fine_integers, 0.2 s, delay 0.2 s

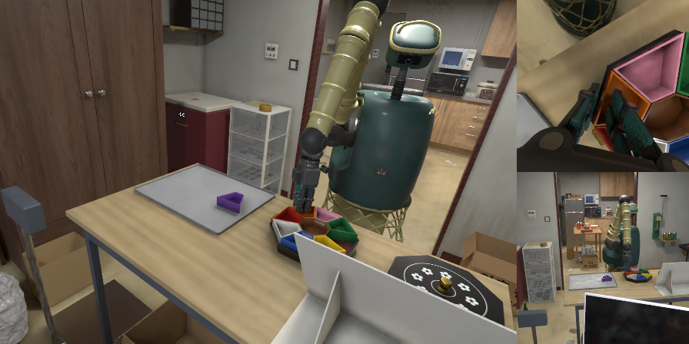R 493 -267 61, 1 0 -100, 88 47 0, 22. Camera 1409 -195 565, -88 -23 -40, -29 95 9
49339,-26726,6127,16181,26870,25,2199

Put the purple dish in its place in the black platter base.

49725,-28714,9951,16978,26361,29,2200
